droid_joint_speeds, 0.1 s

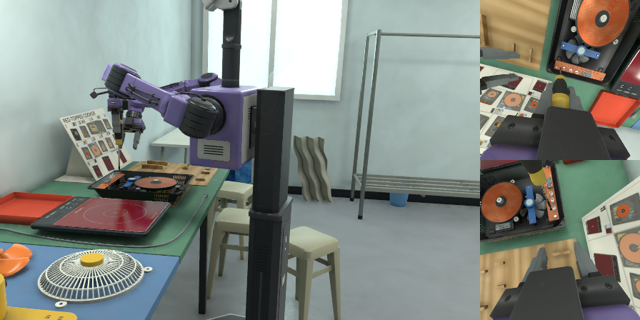R joints 109 45 54 77 -11 -80 -66, 569 -206 141, -10 57 -82, 98 18 0, 54. L joints 110 -4 77 58 -31 -108 -71, 535 -79 232, 0 0 -100, -26 96 0, 29. Torso joints 734. Base. Camera -405 1426 510, 27 -94 -22, -96 -29 4

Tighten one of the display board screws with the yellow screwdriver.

[0.01, -0.01, 0.00, 0.01, 0.00, 0.01, 0.01, 0.42, 0.00, 0.02, 0.00, 0.02, 0.00, 0.01, 0.00, 1.00, 0.000, 0.000, 0.000, 0.00]
